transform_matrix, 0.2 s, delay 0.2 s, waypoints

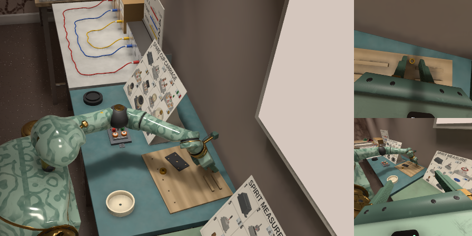R 262 -313 325, 68 70 -22, 73 -63 24, 110. L 753 129 42, 58 -2 -82, -3 -100 0, 32. Base. Camera 87 -950 1347, 31 69 -65, 94 -34 8
right matrix: -0.028 0.735 0.678 0.262 0.324 -0.635 0.701 -0.313 0.946 0.240 -0.220 0.325; gripper: 0.110
left matrix: 0.815 -0.031 0.578 0.753 -0.023 -1.000 -0.021 0.129 0.578 0.004 -0.816 0.042; gripper: 0.032
base: 0.000 0.000 0.000

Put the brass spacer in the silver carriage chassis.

right matrix: -0.029 0.735 0.678 0.261 0.324 -0.635 0.702 -0.312 0.945 0.240 -0.220 0.325
left matrix: 0.821 -0.040 0.570 0.759 -0.030 -0.999 -0.027 0.129 0.571 0.005 -0.821 0.028
